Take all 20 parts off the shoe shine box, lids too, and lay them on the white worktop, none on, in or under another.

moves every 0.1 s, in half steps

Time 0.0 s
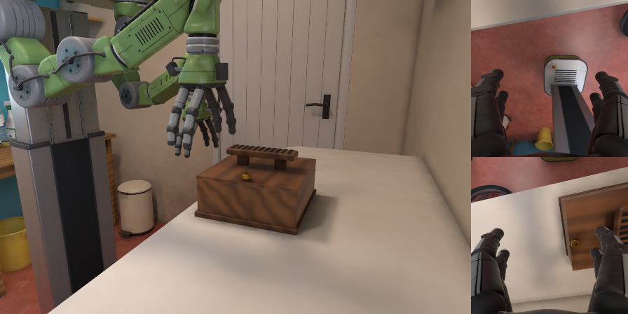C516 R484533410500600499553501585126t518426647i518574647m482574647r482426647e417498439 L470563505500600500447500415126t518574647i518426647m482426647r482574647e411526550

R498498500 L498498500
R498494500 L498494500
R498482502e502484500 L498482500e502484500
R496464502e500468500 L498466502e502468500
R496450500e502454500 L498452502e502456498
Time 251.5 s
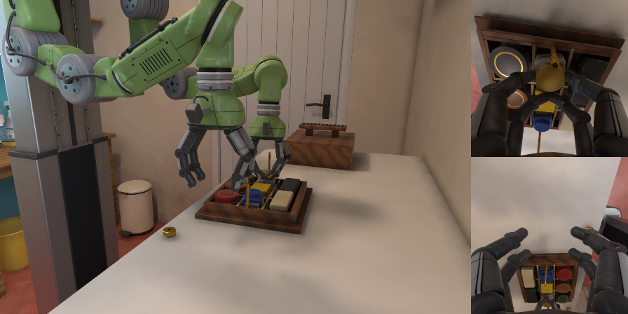C516 R490547384501600500405501531061t519462646i518538647m482537647r482462646e425507420 L519568455498599490598501483035t518526646i518475646m482495646r482505646e459513507

L504498498500462500500
L503498501500464500500
L503498501500464500500
L504500500500462500500
L504500500500464500500
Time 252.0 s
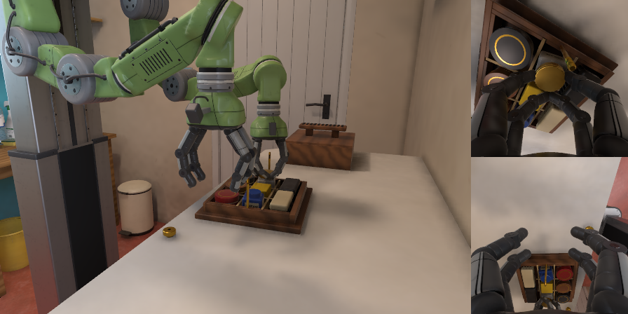C516 R490547384501600500405501531061t519462646i518538647m482537647r482462646e425507420 L520568455501600490599501514035t518526646i518475646m482495646r482505646e458515507

L503500503500464500500
L503500503499464498500
L504500500499462498500
L505498502500462500500
L503500503500464500500
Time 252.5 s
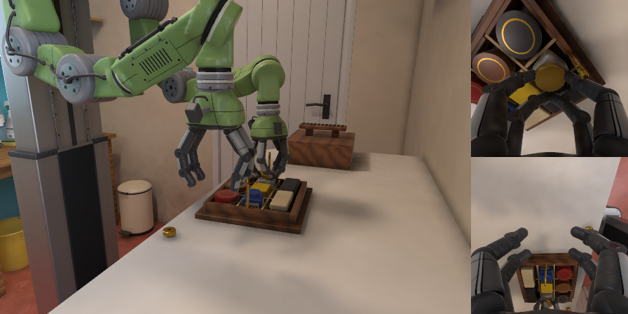C516 R490547384501600499405501531061t519462646i518538647m482537647r482462646e425507420 L522568456505599491587500550035t518526646i518475646m482495646r482505646e458516507

L503500503500468500500
L502500504500474500500
L502500504500480500500
L502498504500486500500
L501498502500492500500
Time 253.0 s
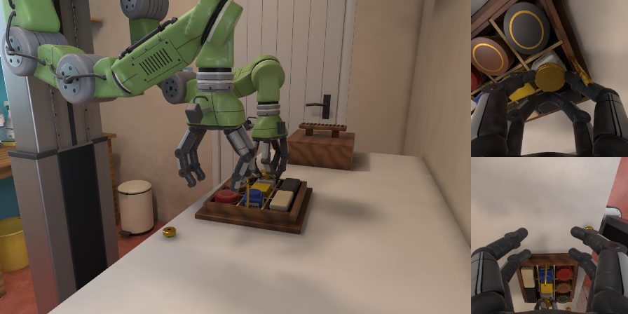C516 R490548384501600500405501531061t519462646i518538647m482537647r482462646e425507420 L522568456506600492575501566035t518526646i518475646m482495646r482505646e458516507

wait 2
Lt500488497i500517495m500516492r500484492
Lt500496499i500506499m500506498r500494498
Lt500501500i500499500m500499500r500501500
Lt500501500i500499500m500499500r500501500
Lt500501500i500499500m500499500r500501500
Lt500502500i500499500m500498500r500502500
Lt500506500i500495500m500493500r500507500
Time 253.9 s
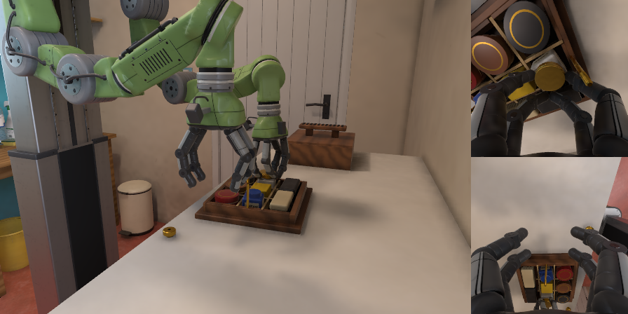C516 R490548384501600500405501531061t519462646i518538647m482537647r482462646e425507420 L522568456506600493575500566040t518529646i518472646m482492646r482508646e458516507

Lt500511500i500487500m500481500r500518500
Lt500510500i500488500m500475500r500524500
Lt500505500i500493500r500520500
Lt500499500i500499500m500489500r500512500
Lt500497500i500502500
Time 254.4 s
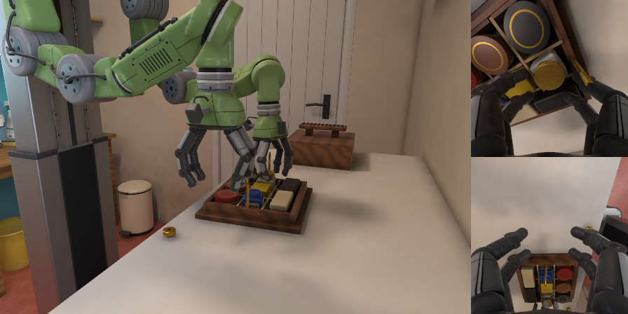C516 R490547384501600500405501531061t519462646i518538647m482537647r482462646e425507420 L522568456506600492575500566063t518540646i518461646m482468646r482531647e458516507

Lt500496500i500504500
hold
Lr500501500
hold
L498500501499502498500
L496498502499514498500
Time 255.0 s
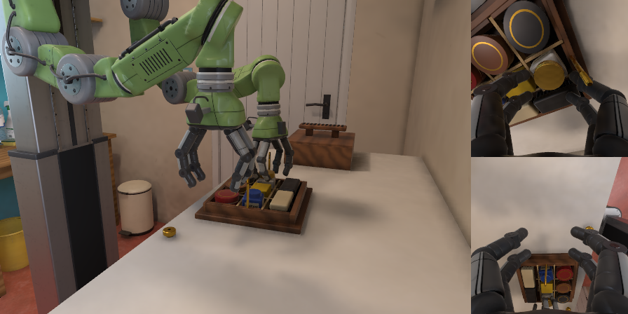C516 R490548384501600500405501531061t519462646i518538647m482537647r482462646e425507420 L522568456506600492575500566055t518536647i518464646m482466646r482535647e458517507

L496498500500528500500
L495498498500542500500
L492498497500552500500e504486498
L491498499500558500500
L489498500500558500500
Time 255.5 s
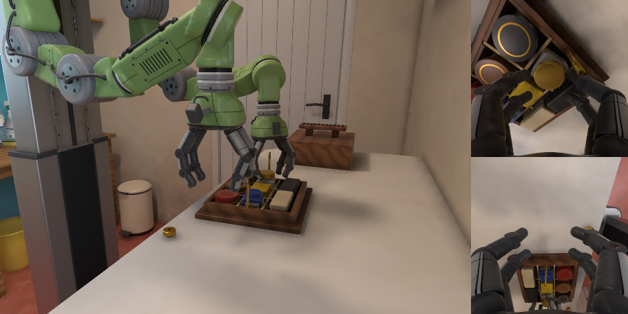C516 R490548384501600500405501531061t519462646i518538647m482537647r482462646e425507420 L521568455503600491595500531055t518536647i518464646m482465646r482535647e458514507

L491498499498558501500
L490500502500558500500
L490498502500558500500
L490500502500560500500
L493498503500560500500
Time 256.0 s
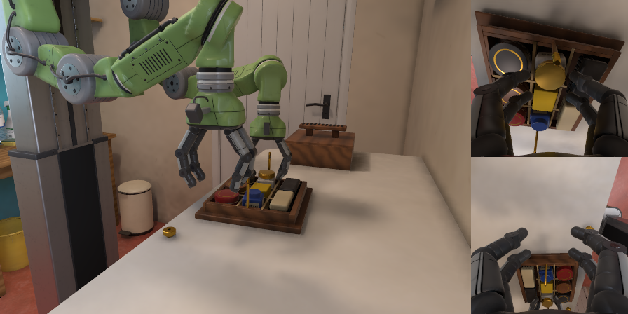C516 R490548384501600500405501531061t519462646i518538647m482537647r482462646e425507420 L519568455497599490597500477055t518536647i518464646m482465646r482535647e459512507

L492498506500558500500
L490498506500558500500
L490498506500558500500
L490498508500558500500
L492496507500558500500
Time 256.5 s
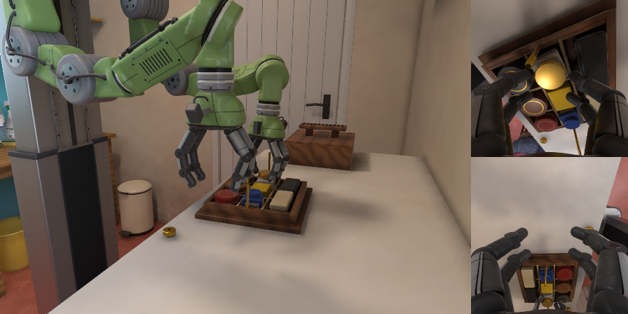C516 R490548384501600500405501531061t519462646i518538647m482537647r482462646e425507420 L517568456493599493572500430055t518536647i518464646m482465646r482535647e459510507

L493498509500552500500
L496498506500544500500
L496500506500532500500
L498500505500522500500
L498500505500512500500
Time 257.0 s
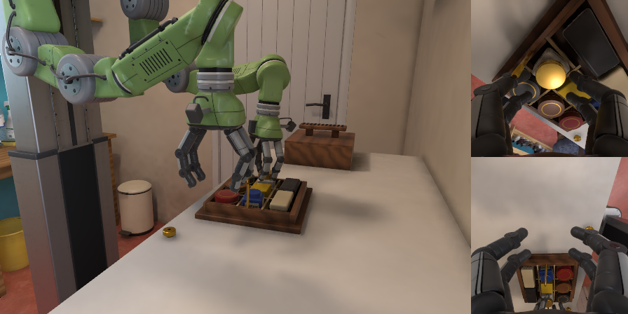C516 R490548384501600500405501531061t519462646i518538647m482537647r482462646e425507420 L517568457491599496542501409055t518536647i518464646m482465646r482535647e460508506

hold
hold
L498498501t500497500i500503500m500503500r500497500
Lt500495500i500505500m500505500r500495500
Lt500495500r500495500
Lt500495500i500505500m500505500r500495500
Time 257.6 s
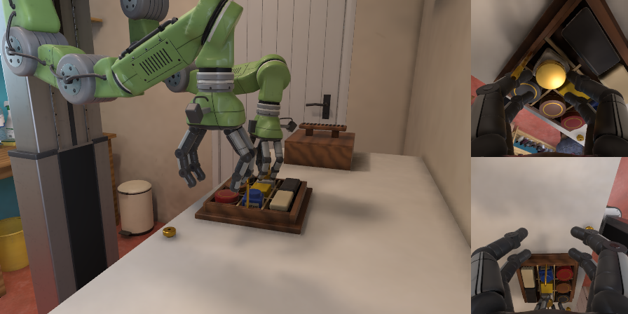C516 R490548384501600500405501531061t519462646i518538647m482537647r482462646e425507420 L517568457490599496540501408047t518531647i518468646m482469647r482531647e460508506

Lt500495500i500505500m500505500r500495500
Lt501500500i500505500m500505500r500495500
Lt500501500i500505500m500505500r500495500
Li500499500m500505500r500495500
Li500499500m500505500r500495500
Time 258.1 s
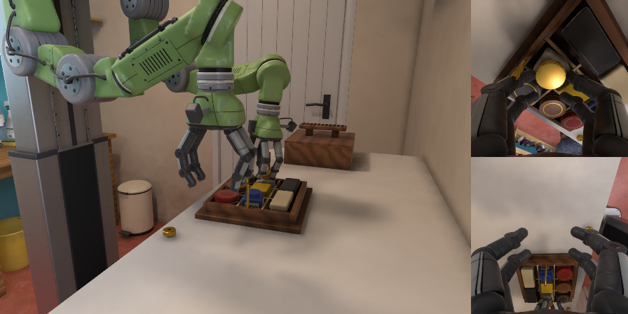C516 R490547384501600500405501531061t519462646i518538647m482537647r482462646e425507420 L517568457490599496540501408041t518530647i518473647m482476646r482524647e460508506

Lm500505500r500495500
Lm500505500r500495500
Lm500505500r500495500
Lm500505500r500495500
Lm500505500r500495500
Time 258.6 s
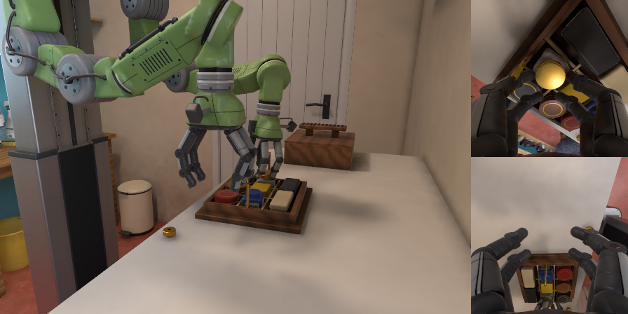C516 R490548384501600500405501531061t519462646i518538647m482537647r482462646e425507420 L517568457490599496540501408042t518530647i518472647m482484647r482516647e460508506

Lm500505500r500495500
Lm500505500r500495500
Lm500505500r500495500
Lm500505500r500495500
Lm500505500r500495500
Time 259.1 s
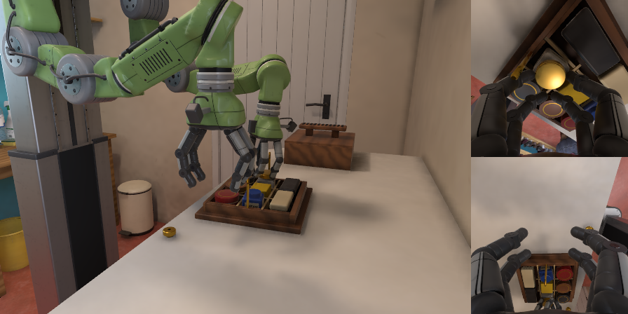C516 R490548384501600500405501531061t519462646i518538647m482537647r482462646e425507420 L517568457490599496540501408042t518530647i518472647m482491647r482509647e460508506

Li500501500m500503500r500497500
Lt500493499i500510498m500508496r500492496
L498498501500492500500t500486496i500519494m500516491r500483491
L500498500500482500500t500482494i500525491m500522487r500478487
L501498497500472500500t500483495i500523492r500479488
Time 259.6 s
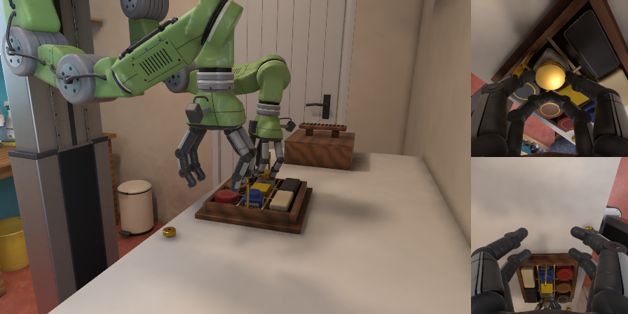C516 R490548384501600500405501531061t519462646i518538647m482537647r482462646e425507420 L517568457491599496548501412036t518527646i518474646m482495645r482505646e460508506

L503496497500466500500i500524492m500521489
L501498497500464500500
L501498497499464498500
L501498497499462498500
L503498497500462500500
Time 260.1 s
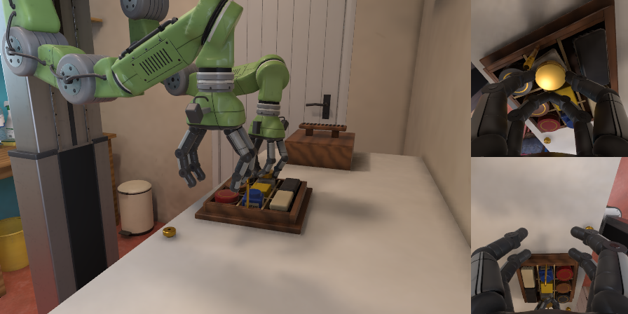C516 R490547384501600500405501531061t519462646i518538647m482537647r482462646e425507420 L517568456493599493575501434036t518527646i518475646m482495645r482505646e460510507

L504498498500462500500
L504498498500464500500
L502500499500464500500
L504498498499462498500
L504498498499462498500
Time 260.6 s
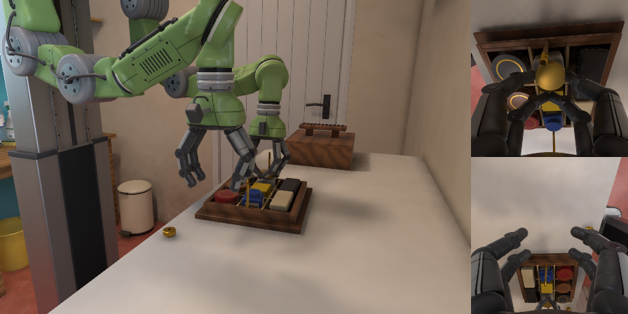C516 R490548384501600500405501531061t519462646i518538647m482537647r482462646e425507420 L519568455495599491592501460036t518527646i518475646m482495645r482505646e459512507

L502498499500464500500
L504496498500464500500
L504498498500464500500
L503498501499462498500
L503496503499462498500
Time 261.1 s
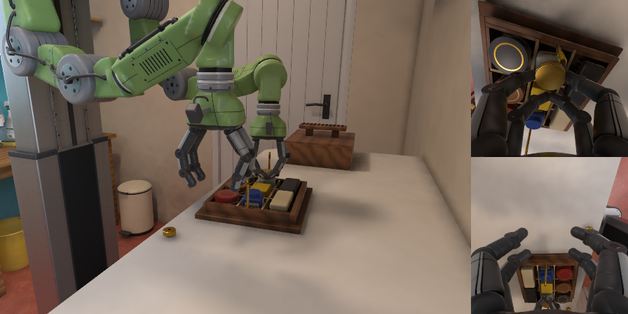C516 R490548384501600500405501531061t519462646i518538647m482537647r482462646e425507420 L520568455499599490600500493036t518527646i518475646m482495645r482505646e459514507

L503496503500464500500
L503498503500464500500e502496499
L503500503500464500500
L503500503500464500500
L503498503500462500500
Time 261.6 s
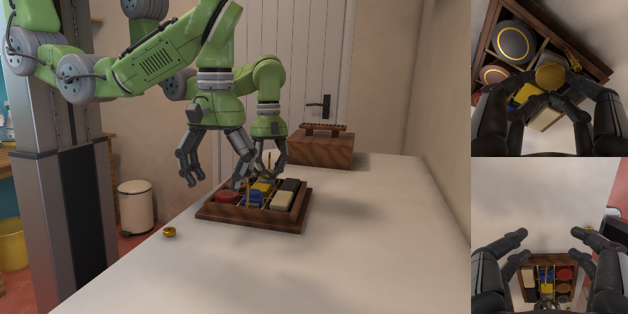C516 R490548384501600500405501531061t519462646i518538647m482537647r482462646e425507420 L521568455502599490595501531036t518527646i518475646m482495645r482505646e458514507

L503498503500462500500
L503498503500464500500
L505498502499464498500
L503498503500468500500
L502498504500472500500
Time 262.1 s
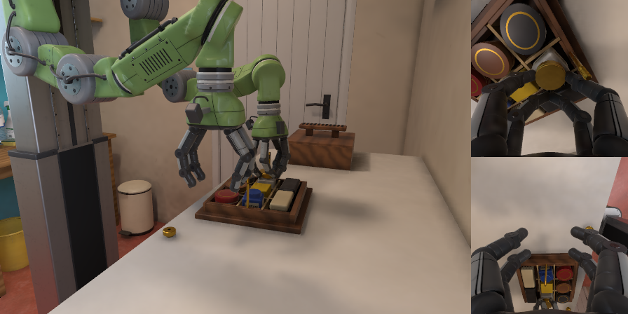C516 R490547384501600500405501531061t519462646i518538647m482537647r482462646e425507420 L522568455505599492581501559036t518527646i518475646m482495645r482505646e458515507

L502498504500480500500
L500498504500486500500
L499498503500492500500
L499498503
hold
hold
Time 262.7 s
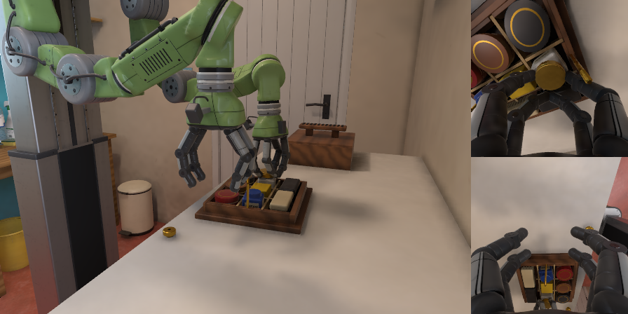C516 R490548384501600500405501531061t519462646i518538647m482537647r482462646e425507420 L522568456506599492575501566036t518527646i518475646m482495645r482505646e458516507

hold
L496494502
L497488503
L497488503
L500490504
hold
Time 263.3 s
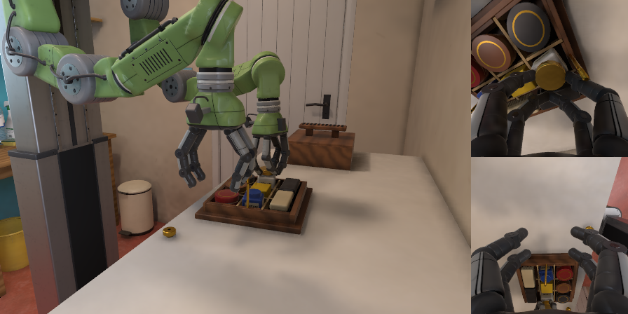C516 R490548384501600500405501531061t519462646i518538647m482537647r482462646e425507420 L522566456506599492575501566036t518527646i518475646m482495645r482505646e458515507

hold
hold
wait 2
L496502502
L496506500
L497508499
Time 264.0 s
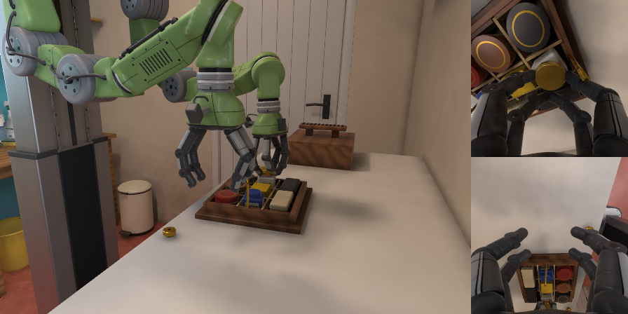C516 R490548384501600500405501531061t519462646i518538647m482537647r482462646e425507420 L522566456506599492575501566036t518527646i518475646m482495645r482505646e458515507

L498506501
hold
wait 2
Lt500492498i500512497m500511495r500489495
Lt500501500i500501500m500501500r500499500
Li500499500m500499500r500501500
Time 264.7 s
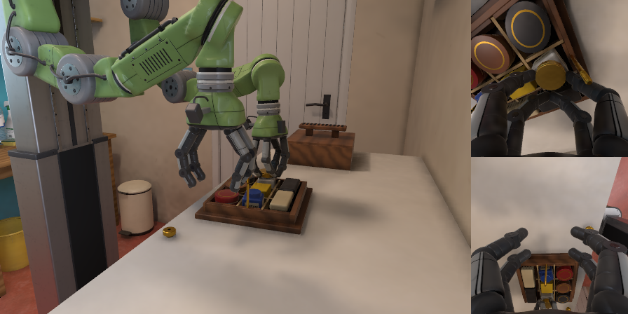C516 R490548384501600500405501531061t519462646i518538647m482537647r482462646e425507420 L522567456506599492575501566039t518529647i518474646m482494646r482507646e458516507

Lt500501500i500499500m500499500r500501500
Lt500501499i500498499m500498499r500502499
Lt500502500i500498500
Lt500508500i500492500m500487500r500513500
Lt500512500i500488500m500477501r500523501
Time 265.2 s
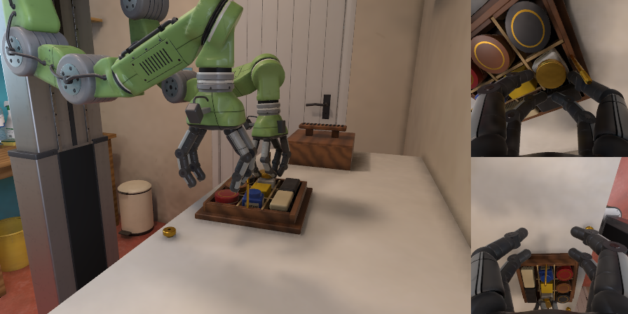C516 R490548384501600500405501531061t519462646i518538647m482537647r482462646e425507420 L522567456506599492575501566051t518535647i518468646m482486646r482515646e458516507

Lt500509500i500492500m500476501r500523501
Lt500503500i500497500r500516500
Lt500498500i500502500m500492500
L499500503t500496500i500503500r500503500
Lt500495500
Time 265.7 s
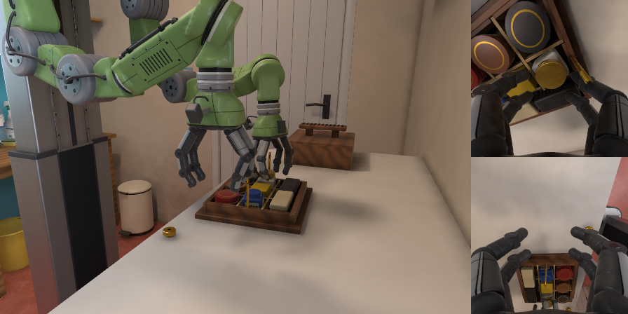C516 R490548384501600500405501531061t519462646i518538647m482537647r482462646e425507420 L522567456506599492575501566057t518538646i518464646m482466647r482535646e458516507

hold
hold
hold
L498498501500508500500
L496498500500520500500
L494498500500534500500
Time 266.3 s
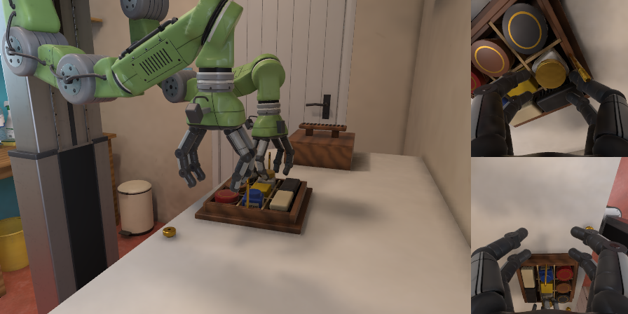C516 R490548384501600500405501531061t519462646i518538647m482537647r482462646e425507420 L522567456505600492581501559054t518535646i518465646m482465647r482535647e458515507

L493498499500548500500
L493498499499556498500
L491498499499558498500
L489500500500560500500
L490498502500560500500
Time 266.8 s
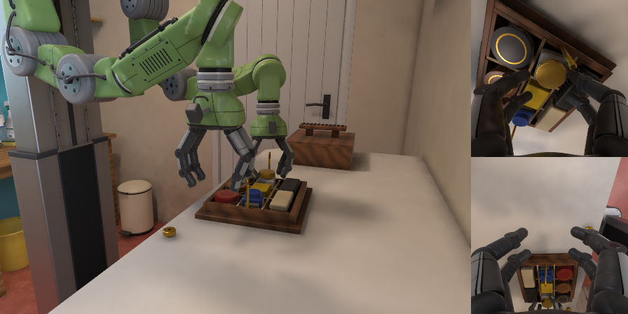C516 R490547384501600500405501531061t519462646i518538647m482537647r482462646e425507420 L520567455501599490600500510054t518535646i518465646m482465647r482535647e458514507

L493498503500558500500
L491498504500558500500
L491498504500558500500
L491498504500558500500
L491498504500558500500
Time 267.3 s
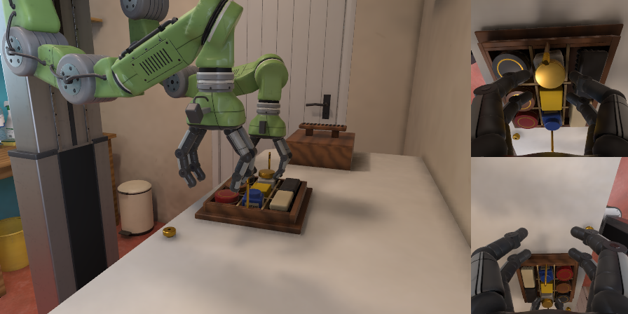C516 R490548384501600500405501531061t519462646i518538647m482537647r482462646e425507420 L518567456495599491590500457054t518535646i518465646m482465647r482535647e459512507

L491496504500558500500
L492498506500560500500
L494500507500560500500
L496500506500554500500
L496498506500546500500
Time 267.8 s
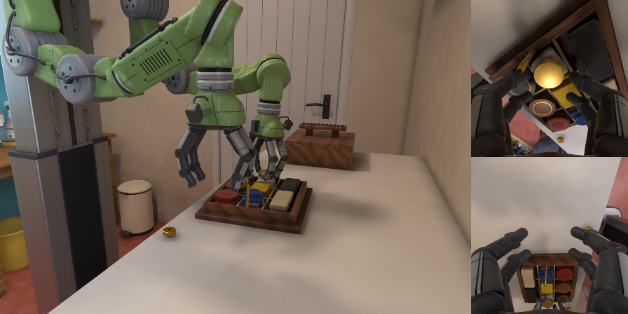C516 R490548384501600500405501531061t519462646i518538647m482537647r482462646e425507420 L517567456491599495557501418054t518535646i518465646m482465647r482535647e460509506

L495498504500538500500e505484496
L495498504500530500500
L495496504500518500500
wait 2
L499500503
hold
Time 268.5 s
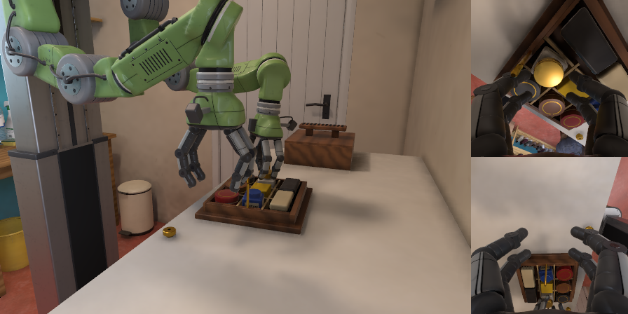C516 R490548384501600500405501531061t519462646i518538647m482537647r482462646e425507420 L517567457490599497540501408054t518535646i518465646m482465647r482535647e460507506

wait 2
L499500503t500495500i500505500m500505500r500495500
L498504501
Lt500495500i500505500m500505500r500495500
Lt500495500i500505500m500505500r500495500
Lt500495500i500501500m500505500r500495500
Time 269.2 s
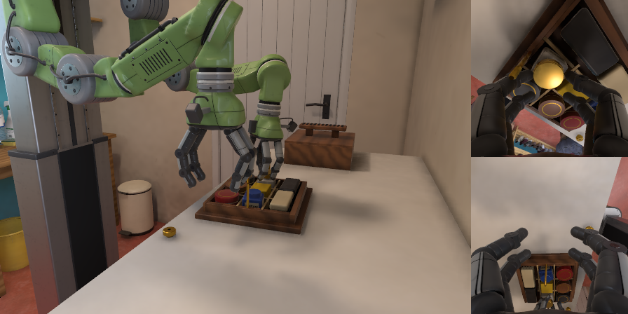C516 R490548384501600500405501531061t519462646i518538647m482537647r482462646e425507420 L517568457490599497540501409043t518529647i518470646m482471647r482529647e460507506

Lt500495500i500499500m500505500r500495500
Lt500501500m500505500r500495500
Lt500501500m500505500r500495500
L497498503m500505500r500495500
Lm500505500r500495500
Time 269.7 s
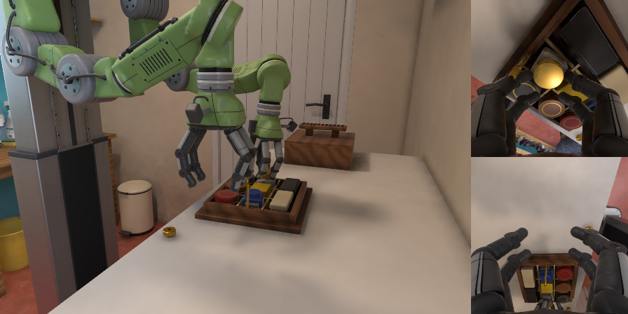C516 R490548384501600500405501531061t519462646i518538647m482537647r482462646e425507420 L517568457490599497540501409043t518528647i518469646m482478647r482522647e460507506

Lm500505500r500495500
Lm500505500r500495500
Lm500505500r500495500
Lm500505500r500495500
L498500501498492501500m500505500r500495500
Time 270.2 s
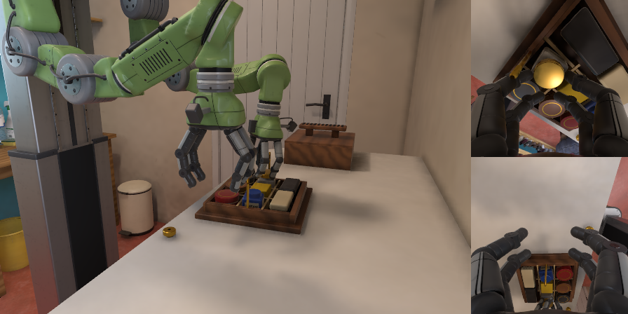C516 R490548384501600500405501531061t519462646i518538647m482537647r482462646e425507420 L517568457490599497540501409043t518528647i518469646m482485647r482515647e460507506

L497500499498482501500m500505500r500495500
L499498498500474500500m500505500r500495500
L501498497500468500500m500505500r500495500
L501498497500464500500m500505500r500495500
L502498499500462500500t500496499i500505499m500505498r500495498
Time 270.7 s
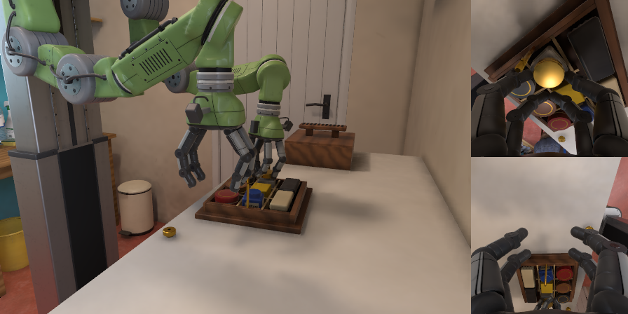C516 R490548384501600500405501531061t519462646i518538647m482537647r482462646e425507420 L517568456491599494562500421043t518528647i518469646m482493647r482507647e460508506

L502498499500462500500t500489497i500515497m500513493r500487493
L502498499500462500500t500483495i500523494m500521488r500479488
L502496499500462500500t500483495i500523493m500521488r500479488
L502496499499464498500m500521488r500479488
L502498499500464500500t500483494
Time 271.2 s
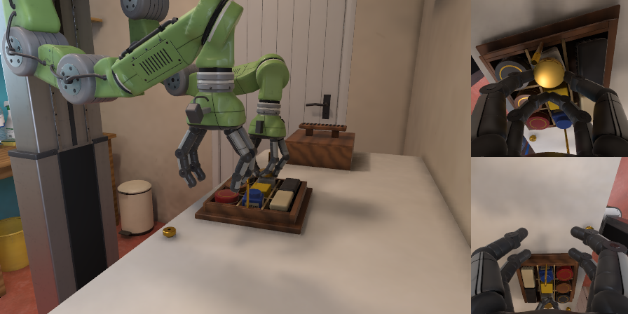C516 R490548384501600500405501531061t519462646i518538647m482537647r482462646e425507420 L518567455494599491585500447036t518525646i518473646m482495646r482505646e459511507

L502498499500462500500
L502496499500462500500
L502496499500462500500
L503496501500464500500
L503498501500464500500
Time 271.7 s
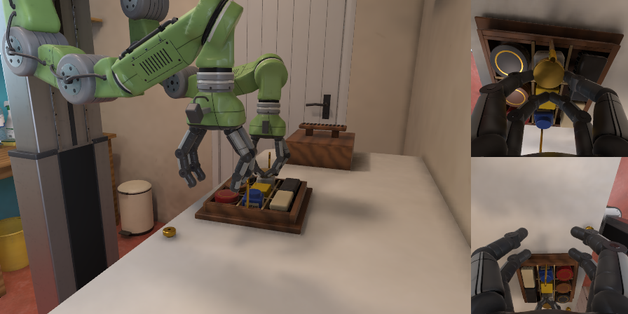C516 R490548384501600500405501531061t519462646i518538647m482537647r482462646e425507420 L519567455498599490598500479035t518524646i518473646m482495646r482505646e459512507

L503498501500462500500
L503498501500462500500
L503496501500464500500
L503496503500464500500
L503496503500462500500
